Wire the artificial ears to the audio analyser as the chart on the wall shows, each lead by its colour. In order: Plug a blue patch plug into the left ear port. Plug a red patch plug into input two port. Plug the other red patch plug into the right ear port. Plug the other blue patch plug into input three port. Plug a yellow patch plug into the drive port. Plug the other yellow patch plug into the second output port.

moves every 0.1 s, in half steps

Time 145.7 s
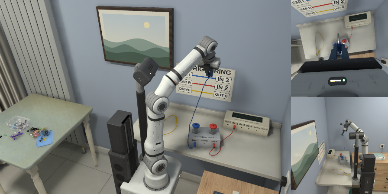C532 R583663557520591537588500452013e506668503

R502498499
hold
hold
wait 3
R504504499499498502500
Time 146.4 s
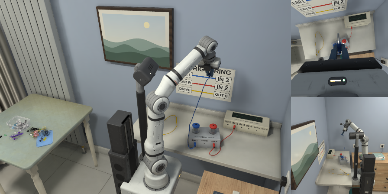C532 R583663557520591537588500452013e506668503

R508506500498498501500
R516512502495500503500
R517516505493500504500
R524520504490498506500
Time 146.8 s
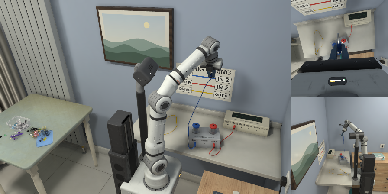C532 R586666558517593533588501452013e509669505

R530526506488498507500
R533532507488498507500
R535536507485496509500
R533536507485496509500
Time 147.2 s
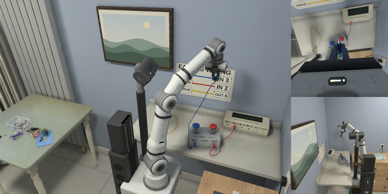C532 R593673559511596524589501454013e518670509

R533538509483498508500
R530540510486498507500
R529542510486498507500
R529544510488498505500
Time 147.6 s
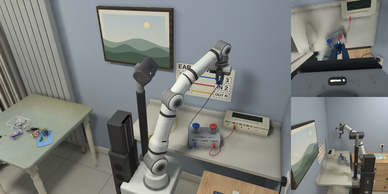C532 R600681561506599514590501456013e526673514

R529544510488498505500
R527544507488498505500
R527544507488498505500
R521540508490498506500
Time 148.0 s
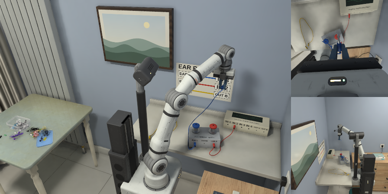C532 R605691563502600506590501457013e531675518

R517536506493498504500
R514530504493498502500
R510526503493498502500
R506518502
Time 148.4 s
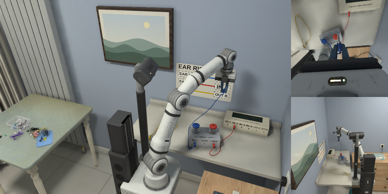C532 R608697564500600501591501458013e534676520

R504512501498500501500
R502506501
hold
hold
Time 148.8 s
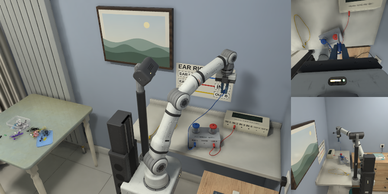C532 R608698564499600501591501458013e534677520

hold
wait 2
R506502500
R513506499
R520512501
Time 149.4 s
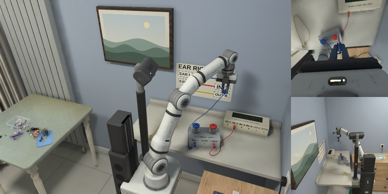C532 R609699564499600501591501458013e535677520

R524516502
R530520504
R537526501
R545534501
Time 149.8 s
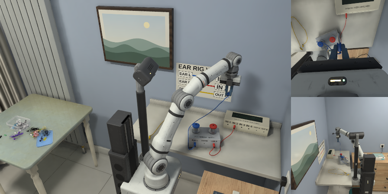C532 R617704565499600501591501458013e540679522

R549538502498500499500
R551542503
R549546501
R546548498
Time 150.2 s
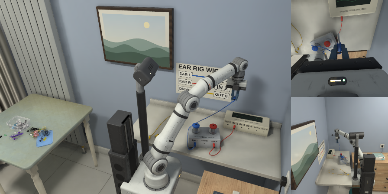C532 R627713565499600500591501458013e548684525

R540550496
R536554495
R533554494
R531554494
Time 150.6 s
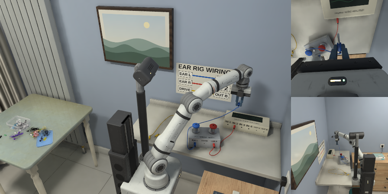C532 R634724564499600500591501458013e552687525

R529556493
R527558493
R525560492
R522560493
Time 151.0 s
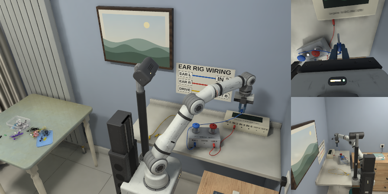C532 R640736563499600500591501458013e555689525

R520562495500500500500
R519562497
R517562498
R515564500
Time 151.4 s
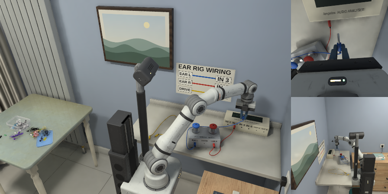C532 R644750562499600500591501458013e558691525

R510562501
R508558500
R506552500
R502542499
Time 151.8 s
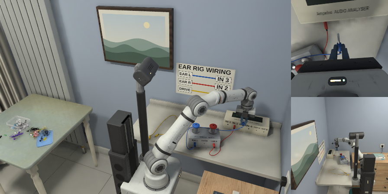C532 R645761562499600500591501458013e560693525

R500532500
R500522500
R499518502
R500510500
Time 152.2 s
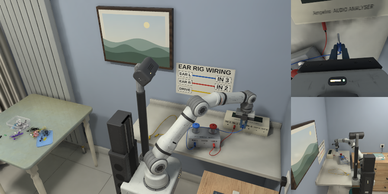C532 R646766562499600500591501458013e561693526

R500504500
hold
hold
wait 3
R500504500
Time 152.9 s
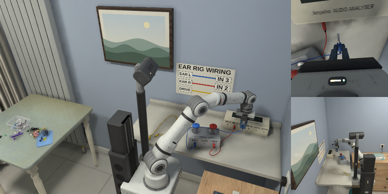C532 R646766562499600500591501458013e561693526

R498510501
R497518503
R499524504
R502532507
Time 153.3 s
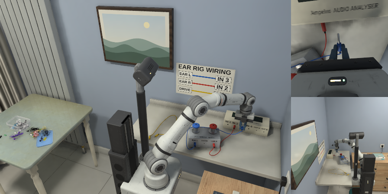C532 R645770563499600500591501458013e561694526

R503540511
R502542515
R502538517
R504530518
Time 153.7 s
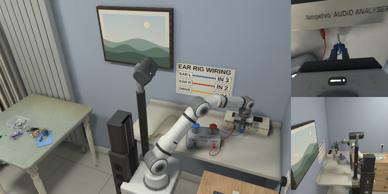C532 R646778565499600500591501458013e564697528

R504524518
R504516516
R503510511
hold
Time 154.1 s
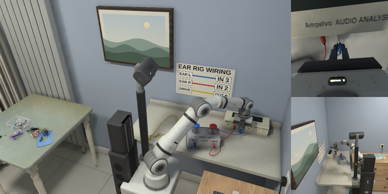C532 R647782569499600500591501458013e565699530

R501500502
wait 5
R500500500
hold
R501500502
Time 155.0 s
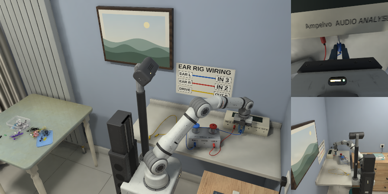C532 R647782569499600500591501458013e565699530

hold
R501500502
R501500502
R501500504
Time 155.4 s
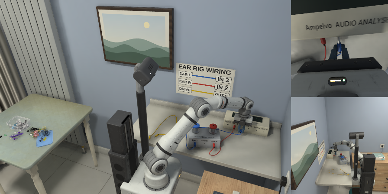C532 R647782570499600500591501458013e566700531

R501500504
R501500504
R503500505
R503500505
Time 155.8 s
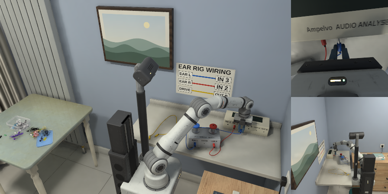C532 R648782570499600500591501458013e566700531

R502500507
hold
R499502504
hold
R499502502500500500500
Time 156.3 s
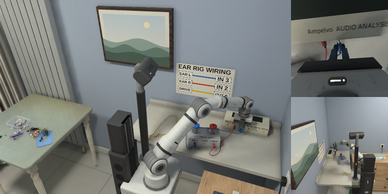C532 R648782571499600500590500457013e566701532

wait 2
R501502504
R502502509
R503502511
R504502509
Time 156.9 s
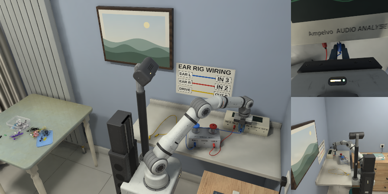C532 R648782572499600500590500457013e567701532

R503502511
R505502512
R505502512
R503502511
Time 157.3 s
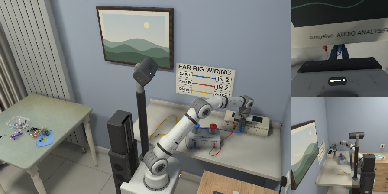C532 R649782574499600500590501457013e568703533

R503502511
R505502514
R506502516
R508502519
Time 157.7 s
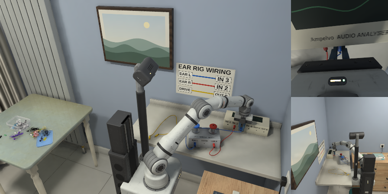C532 R650782575499600499590501457013e568704534

hold
R505502514
R505502512
R505502512
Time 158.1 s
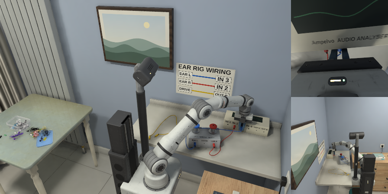C532 R650782576499600499590501457013e569705535

R503500511
hold
R503502511
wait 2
R502502509
R500502506
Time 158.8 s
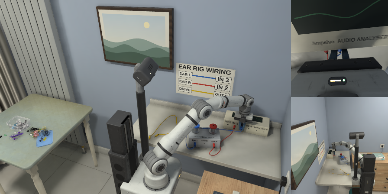C532 R650782576499600499590501457013e569706535

R499502504
R498502499
R497500497
hold
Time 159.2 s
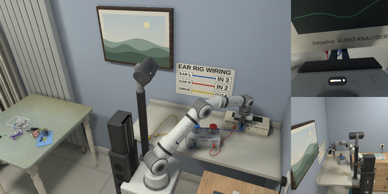C532 R650782576500600500590500457013e569705535

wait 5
R496500499499500502515
hold
hold
R496500501500498500500
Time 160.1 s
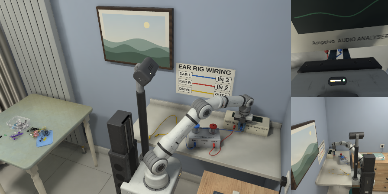C532 R650782576499600500590501457022e569705535

hold
R500500500
hold
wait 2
R501490498
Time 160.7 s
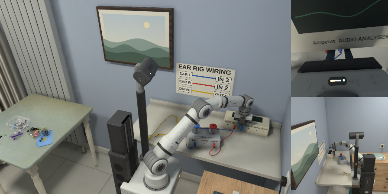C532 R650782577499600500591501458028e569704535

R501478498
R501466498
R499460498
R497450495500502500500
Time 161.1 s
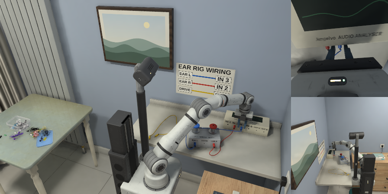C532 R650776576499600500591501458028e568703534

R496442493500506500500
R488438489500518500500
R479440484500530500500
R468442479500538500500
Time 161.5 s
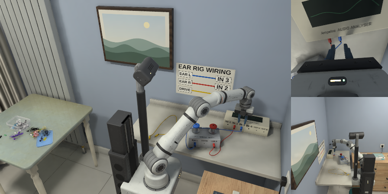C532 R648764574500600500585501447028e564699532

R461444475500538500500
R451450473499538502500
R444454469499538502500
R440458468500538500500
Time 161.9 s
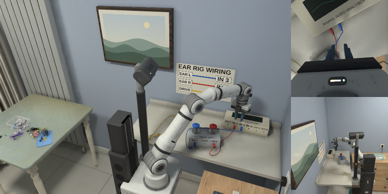C532 R640755569499600500570501428028e555689527

R441460466500538500500
R442466468499536502500
R446474469499536502500
R447478472500538500500
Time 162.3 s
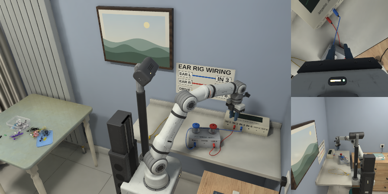C532 R627747561499600501545501411028e543680520

R449480472500538500500
R453484475499538502500
R456486478499538502504
R456486480500536500500
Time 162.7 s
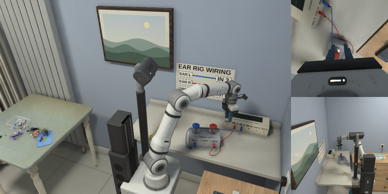C532 R617743556499600501519501402030e533675516

R454486480500536500500
R453488482499538502497
R455490482499538502500
R455488482500538500500
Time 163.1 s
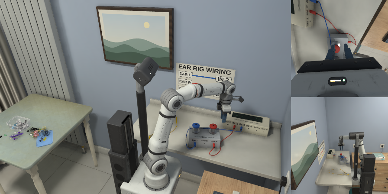C532 R608741552499600501492501400029e524672511

R455486482500536500500
R455488484500536500500
R455490484499538502500
R455492484499538502500
